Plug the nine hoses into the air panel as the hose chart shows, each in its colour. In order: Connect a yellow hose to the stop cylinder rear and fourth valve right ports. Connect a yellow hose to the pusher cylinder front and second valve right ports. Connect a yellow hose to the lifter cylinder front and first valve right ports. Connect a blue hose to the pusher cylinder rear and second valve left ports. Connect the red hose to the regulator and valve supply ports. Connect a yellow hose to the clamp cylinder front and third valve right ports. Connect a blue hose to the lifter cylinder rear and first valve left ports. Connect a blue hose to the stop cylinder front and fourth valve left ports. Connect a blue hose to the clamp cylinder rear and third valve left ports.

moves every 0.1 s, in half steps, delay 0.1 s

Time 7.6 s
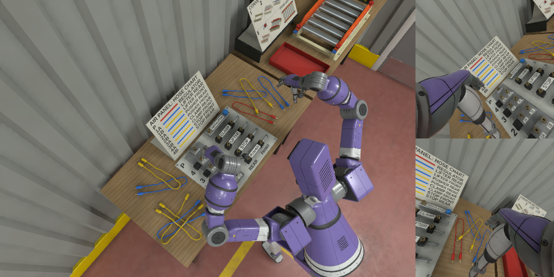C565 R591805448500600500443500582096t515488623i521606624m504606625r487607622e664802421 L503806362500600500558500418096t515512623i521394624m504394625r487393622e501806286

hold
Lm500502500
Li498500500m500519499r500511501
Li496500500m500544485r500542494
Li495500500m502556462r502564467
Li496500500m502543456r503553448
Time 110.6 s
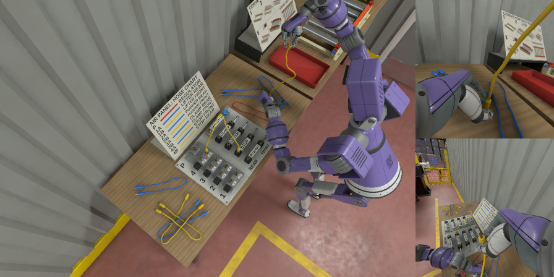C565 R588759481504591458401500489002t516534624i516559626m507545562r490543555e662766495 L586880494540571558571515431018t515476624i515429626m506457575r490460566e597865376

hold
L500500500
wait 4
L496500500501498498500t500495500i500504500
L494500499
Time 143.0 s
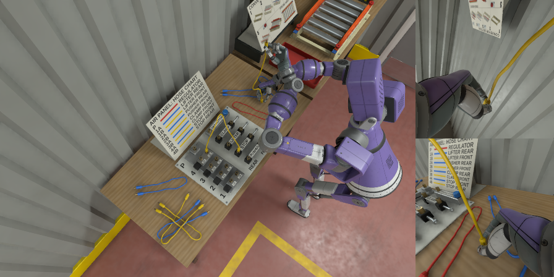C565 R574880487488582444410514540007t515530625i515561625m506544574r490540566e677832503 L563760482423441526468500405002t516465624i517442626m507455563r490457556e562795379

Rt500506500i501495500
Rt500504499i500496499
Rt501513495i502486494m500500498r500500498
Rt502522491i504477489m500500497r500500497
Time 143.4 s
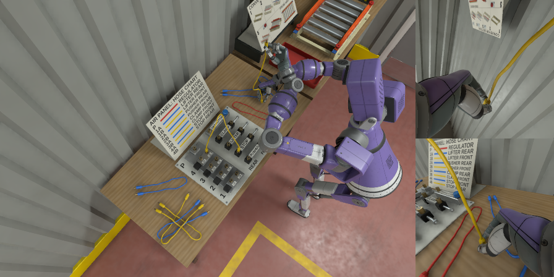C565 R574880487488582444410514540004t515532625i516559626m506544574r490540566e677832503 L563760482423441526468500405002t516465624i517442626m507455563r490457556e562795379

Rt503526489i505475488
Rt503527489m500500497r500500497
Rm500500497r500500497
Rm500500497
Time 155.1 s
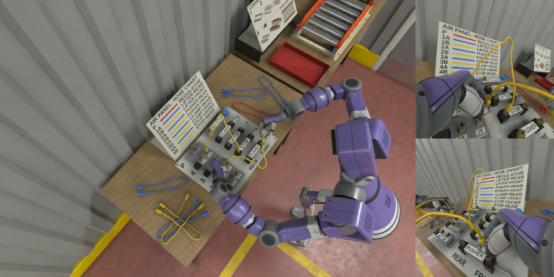C565 R567857415470571436408497539003t516533624i516557625m507545563r490543556e675817460 L516857379555563556570503428002t517466624i517442626m507455563r490457556e562844288

R497522501501502498500 L500522500
R499510502 L500510500
hold
hold
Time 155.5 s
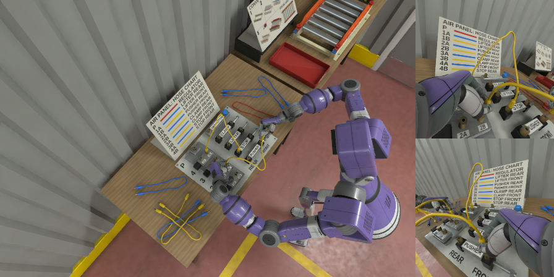C565 R567861415470571436408497540003t516533624i516557625m507545563r490543556e674819459 L516861379555563556570503428002t517466624i517442626m507455563r490457556e563845289

R500500500 L502500501
hold
hold
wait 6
R500504500499500502500 L500504500
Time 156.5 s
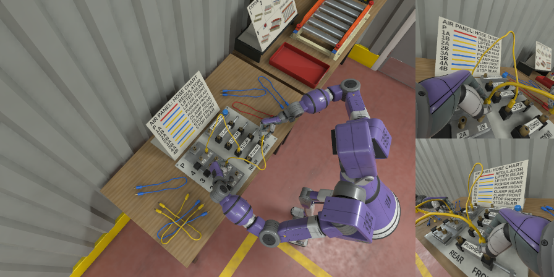C565 R567861415470571436408497540003t516533624i516557625m507545563r490543556e674819459 L516861379555563556570503428002t517466624i517442626m507455563r490457556e563845289

R500506500 L499506502
R499512502499500502500 L501510503498500499500
R499514502500500504500 L501512503
R501516503 L500514500
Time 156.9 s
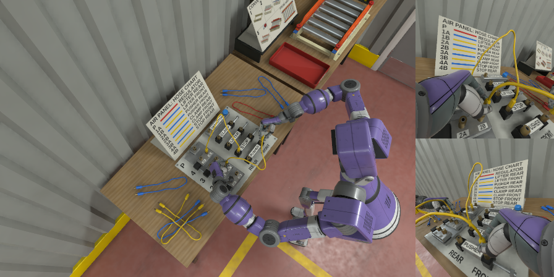C565 R567862416470571436408496540003t516533624i516557625m507545563r490543556e675819459 L516862379555563555570503428002t517466624i517442626m507455563r490457556e563846289

R502514501 L500514500
R500510500t502522491 L500512500
R500508500 L500508500
R500506500 L500506500
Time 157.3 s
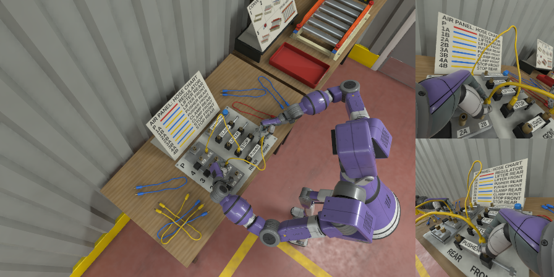C565 R567865416468570436408495540003t516533624i516557625m507545563r490543556e675820459 L516865379555563555570502428002t517466624i517442626m507455563r490457556e564847289

R500506500 L500504500
hold
hold
hold
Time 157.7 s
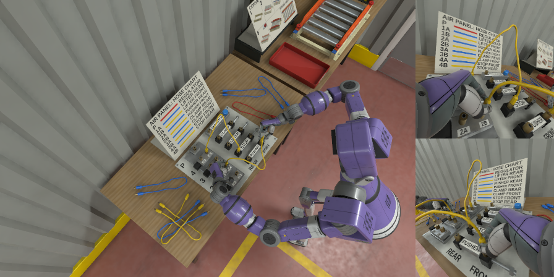C565 R567865416468570436408495540002t516533624i516557625m507545563r490543556e675821459 L516865379555563555570502428002t517466624i517442626m507455563r490457556e564847290

R500506500t503526490i505474487 L500506500t503473489i505528487
R500510500t503527489i505473486 L500510500t503472488i505529486
R500512500i506472486 L500512500
R500514500t502528488i505473486 L500514500
hold
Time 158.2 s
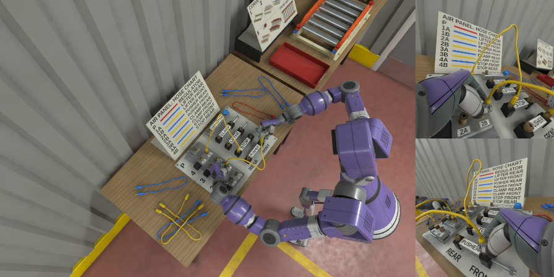C565 R566866416468570436408494540002t517533624i516556625m507545563r490543556e675821459 L516866379555563556570503428002t517465624i516442626m507455563r490457556e564847290

hold
hold
hold
hold
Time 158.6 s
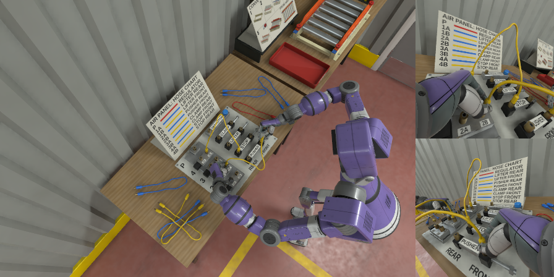C565 R566867416468570436408494540002t517533624i517557625m507545563r490543556e675821459 L516867379555563556570503428002t517465624i516442626m507455563r490457556e564847290

R500502500t501520493i503480491 L500504500t501480492i504521491
R500500500t500506498i501494498 L500500500t500494498i501506498
R500498500t500499500i499501500 L500498500t500501500i500499500
R498496499t500499500i498501500 Li500499500
R498496499t500498500i499502500 L500496500t501502500i500499500
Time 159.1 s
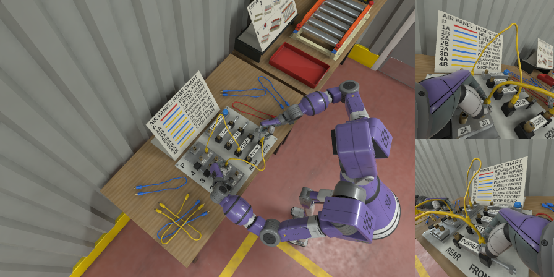C565 R567867416468570436408495540004t517532624i518558626m507545563r490543556e675821459 L516866379555563555570502428003t517467624i516441626m507455563r490457556e564847290

R500494500t500498500 L500494500t501502500i500498500
R501484498498500499500t500496500i498505499m500499502r500499502 L501486498498500499500t500505500i499495499m500500502r500501502
R502478496497500496500t499497500m500498504r500499505 L501478498t499504500m500501505r500501505
R502476496496500494500t499499500m500499508r500497506e496482504 L501476498499500497500t498502500m500501504r500503506
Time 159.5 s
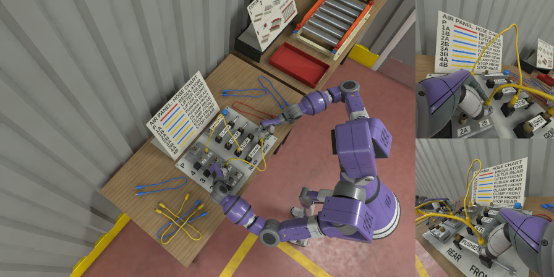C565 R567865416469570436408495540008t516529624i517560626m507545563r490543556e675820459 L516865379555563555570502428008t517470624i516438626m507455563r490457556e564847289

R501476498496500494500t499501500m500500505r500498506 L501476498499500497500i500499500m500501507r500502506
R501484498m500500503r500499505 L500484500r500501505
R501494498m499500502r500500504 Lm499499504r500500504
Lm499500502
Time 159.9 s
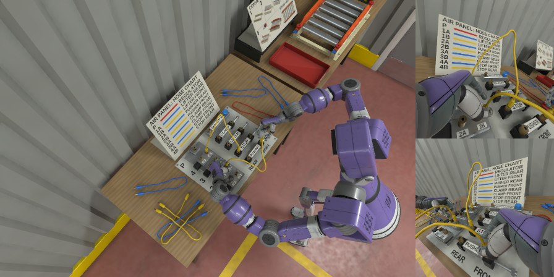C565 R567860415471570434408500540010t515528624i515564625m507544570r490540563e674818460 L517860379555563554570500428011t516472624i515435625m507457570r490460563e563845289

Rm500500502 Lm500500502
Rt500502500i500499500m500500504 Lt500498500i500502500m500500503r500500501
Rt500505500i500497500m500500503 Lt499495500i500504500
Li500504500
Rt500504500i500497500 Lt499496500i500505500
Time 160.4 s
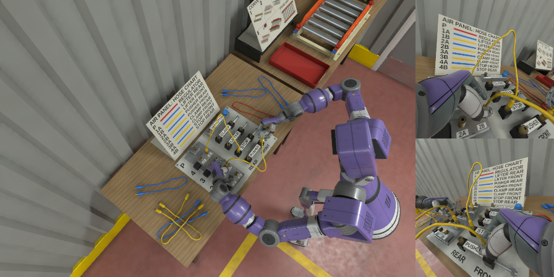C565 R567860415471570434408499540008t515530624i515564625m506543574r490540566e674818460 L517860379556563554570500428009t515470624i515436625m506456574r490460566e563845289

Rt499504500i500496500 Lt500496500i500505500
Rt499504500 Lt500496500i500505500
Rt500504500i501496500 Lt500496500i500505500
Rt500504500i500496500 Lt500496500i500505500
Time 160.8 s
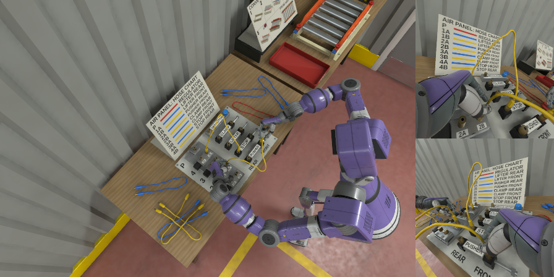C565 R567860415471570434408499540001t515536624i516559625m506543574r490540566e674818460 L517860379556563554570500428001t515465624i516442626m506456574r490460566e563845289

Rt500504500i500496500 Lt500496500i501505500
Rt500504500i500496500 Lt500495500i501506499
Rt500505500i501495500 Lt500494500i501506499
Rt500507500i501494500 Lt500492499i501507498
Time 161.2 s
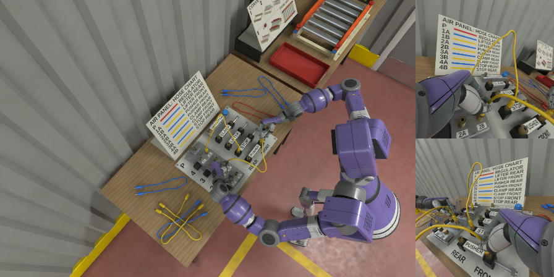C565 R567860415471570434408499540000t515538625i516557626m506543574r490540566e674818460 L517860379556563555570500428000t515463625i516446626m506456574r490460566e563845289

Rt500508499i501493499 Lt500491497i501509497
Rt500507499i500496499 Lt502480492i504520492m500500497r500500497
Rt501516495i502485495m500500499r500500499 Lt503470486i506530486
Rt502527489i504475489m500500497r500500497 Lt504467485i507532484m500500497r500500497
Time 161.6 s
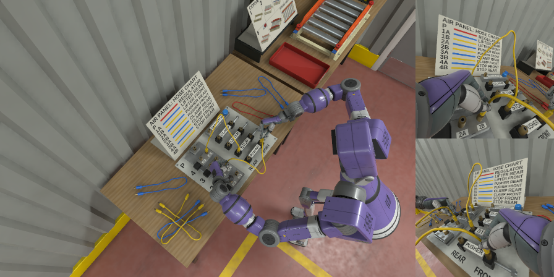C565 R567860415471570434408499540000t515538626i516555627m506543574r490540566e674817460 L517860379556563555570500428000t515462625i516446626m506456574r490460566e563845289

Rt504538484i507467483 Lm500500497r500500497
Rm500500497r500500497 Lm500500497r500500497
Rm500500497r500500497 L502504501m500500497
R498506499m500500497 Lm500500497r500500497
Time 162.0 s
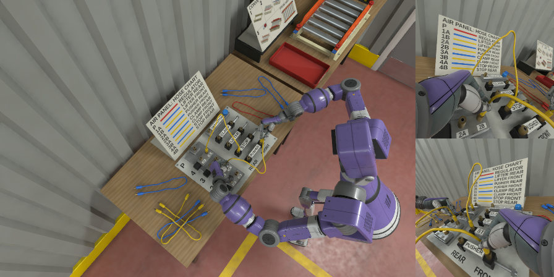C565 R567860415471570434408499540000t515539626i516555627m506544571r490540563e674817460 L517860379556563555570500428000t515462625i516446626m506456570r490460561e563845289

Rt504536484m500500497r500500497 L500506500m500500497
R500512500m500500497r500501497 L500510500m500500497r500499497
R499516502m500500497 L500516500m500500497
R498522504m500500497r500501498 L498520499m500500497r500499498
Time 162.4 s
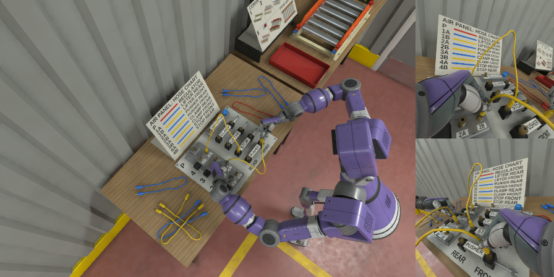C565 R567860415471569434408499540000t515540626i516555627m506544567r490540559e674818460 L517860379556563555570501428000t515462625i516446626m506456566r490460558e563845289

R500526504m500500497r500501498 L496524498m500499498r500499499
R500530504502500496500m500501498 L495530497
R501534507m500501498r500501499 L495534497m500499499r500499499
R502538505r500501499 L496536498r500499499
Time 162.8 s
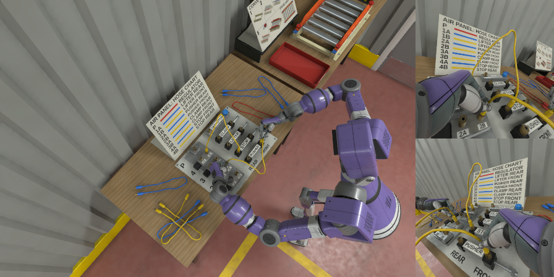C565 R567861415470569434408498540000t515540626i516555627m506544564r490542557e674818459 L516862379556562555570501428000t515462625i516446626m506455563r490458557e563845290

R500540504 L498538499
R501538503 Li506531484
hold
L497530501
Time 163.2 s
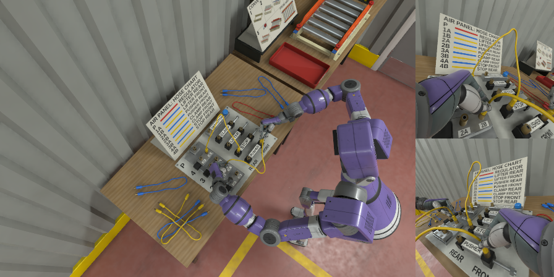C565 R567863416470569434408498540000t515540626i516555627m506545563r490543556e674819459 L516863379555562556570502428000t515462625i516446626m506455562r490457556e563846290

hold
hold
hold
hold
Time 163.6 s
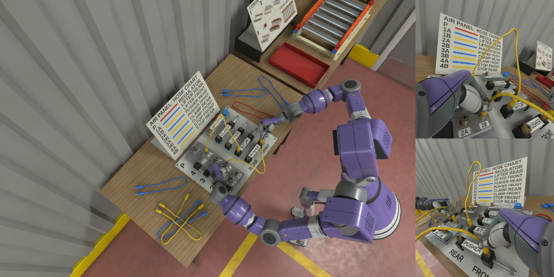C565 R567863416470569434408498540000t515540626i516555627m506545563r490543556e674819459 L516863379556562556570502428000t516462626i517446626m506455562r490457556e563846290

R499530502t503535484 L500528500t503468485
R499526502t502524490i504476489m500500503r500499502 L500526500t501477490i503521490m500501503r500501502
R499522502500500496500t501503497i501496497m500498507r500498506 L499522502t500496496i500502497m500502507r500502506
R499518502t500489499i499510499m500500508r500499507 L500518500t499509499i497486500m500501507r500501507
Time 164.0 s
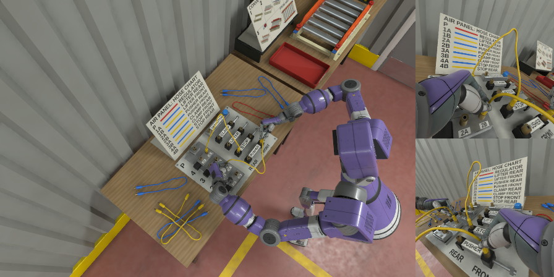C565 R567863416470569434408498540000t516540626i517555627m506544564r490542557e674819459 L516863379556562556570502428000t516463625i517446626m506455564r490458557e563846290

R500512500t499486498i498512498m500500506r500500507 L498512499496500498500t499511499i498487499m500501508r500500507
R500502500t497485499i497513499m500500506r500499505 L496502498t497513501i497486500m500500505r500501505
R500488504498500499500i498510499m500499504 L495488497
R505478509t499498500i499502500m500500502r500499502 L493480492t500502500i500498500m500500502r500501502
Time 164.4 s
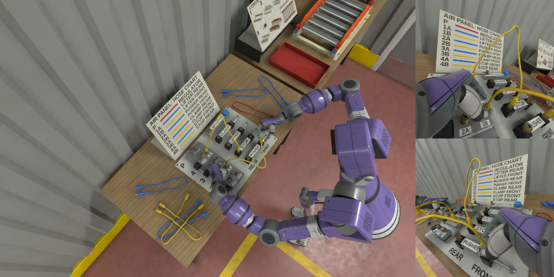C565 R567863416471569434408500540014t515526624i515567625m506544573r490541565e674819459 L515864379556562555570500428014t515474624i515433625m506457573r490459565e563846290

R510474521i500499501 L486474482t500499500i500501500
R517468529t500502500i500497501 L478466473m500500501
R526456533 L477454464501500498500i500502500e486472479
R536440531 L484440456
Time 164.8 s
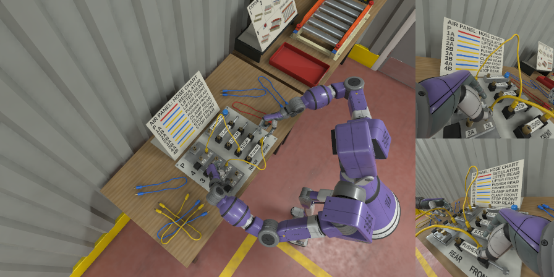C565 R570857421471569433408500540015t515526624i515568625m506544574r490540566e677815460 L512858374556562555570500428014t515474624i515432625m506457574r490460566e562843289

R545426527 L493424447
R551414523 L499412444
R547412517500498500500 L502410450498506504500
R539414512 L503414462496510504500
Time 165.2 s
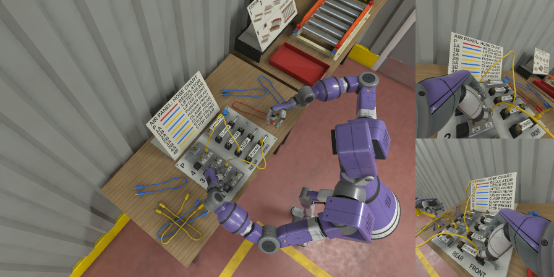C565 R579841426471569434408500540014t515526624i515567625m506544574r490540566e688804459 L511841363556562555570500428014t515474624i515433625m506457574r490460566e559836281

R523420507500496500500 L504418478494518508500
R511426505 L504424491490524511500
R503430504500496500500 L504426500488530516500
R497430501500494500500 L504428504488532519500
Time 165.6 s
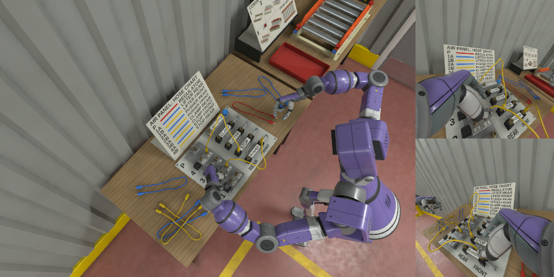C565 R584824427472569434408499538014t515526624i515567625m506544574r490540566e695798456 L512824359558569543559500419014t515474624i515433625m506457574r490460566e554826282

R496432500 L507430508488532519500
R496432500500496500500 L507428508488532519500
R495432502500496500500 L508430506490532520500
R496436500501494498500 L508434506492532521500
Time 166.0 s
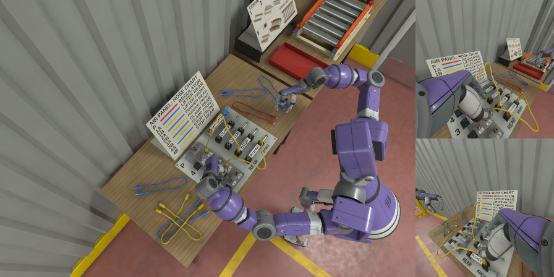C565 R583809427474569433406499535014t515526624i515567625m506544574r490540566e691799458 L513809359556580523538500408014t515474624i515433625m506457574r490460566e550810292

R496448500 L508446506495532520500
R493458501500496500500e471500510 L510456507496532522500
R492476503500496500500 L514474507497532523500
R493488501500494500500 L514486507500532522500
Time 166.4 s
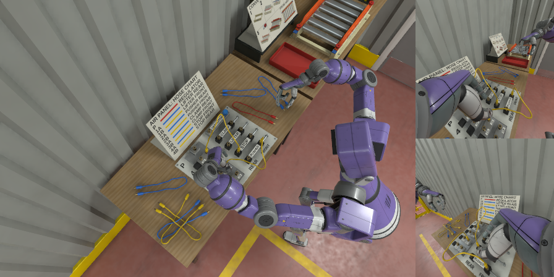C565 R582799428477570432405500532014t515526624i515567625m506544574r490540566e684800460 L515799360546588508516501401014t515474624i515433625m506457574r490460566e549795302

R491496500 L516494508500532522500
R490498502502496501500 L516496508500532522500
R490500502502496501500 L519498507500532522500e500488504
R491500500500496500500 L519498507501532521500e502486496
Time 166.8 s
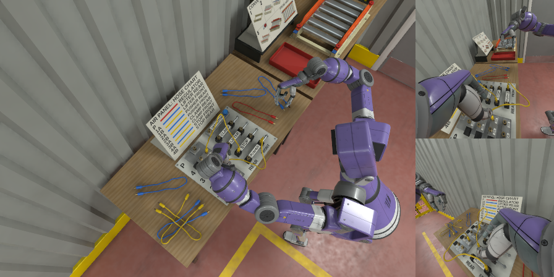C565 R581798428479570432404499529014t515526624i515567625m506544574r490540566e680801461 L518797361532595499492502400014t515474624i515433625m506457574r490460566e550791305

R491500500501496498500 L518498504503532521500e501488489
R490498502501496498500 L518498504505532521500e498490490
R490498502502494501500 L516500503508532520500e499500488
R491498500 L515498505508530520500e498496490
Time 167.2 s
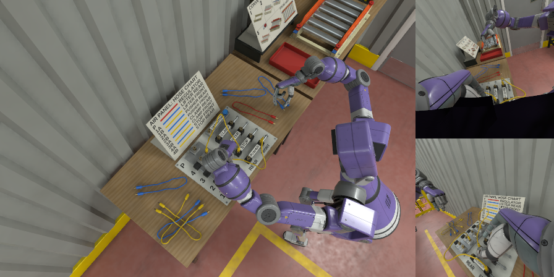C565 R579797428482571432403500526014t515526624i515567625m506544574r490540566e676802461 L521797362516599496469501405014t515474624i515433625m506457574r490460566e550788304

R491500500500496500500 L518498504511530519500e497502487
R493498501500496500500 L519496503511532519500e499500484
R492500503501496498500 L514502503511532519500e498500486
R490498502503496499500 L516500503511532519500e498502490
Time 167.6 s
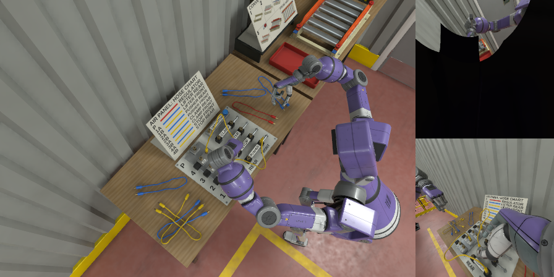C565 R577797428484571431403500522014t515526624i515567625m506544574r490540566e674802461 L524797363501600501448502415014t515474624i515433625m506457574r490460566e550789301

R490496502502496501500 L516496503512532517500e500504491
R491500500500496500500 L517500502513532515500
R491500500500496500500 L517502502515532514500
R491498500500496500500 L515498501518532513500
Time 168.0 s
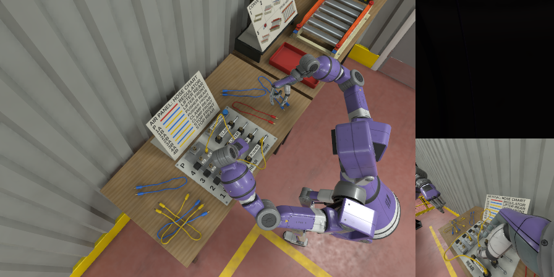C565 R575797429486571431402500519014t515526624i515567625m506544574r490540566e670803462 L527797364490599511429501430014t515474624i515433625m506457574r490460566e550790299

R490500502500496500500 L514500503518532513500e498512490
R491498500502494501500 L514500503519532512500e499504484
R493498501 L513500500517530511500e500502482
R493498501501496498500 L513500500517528511500
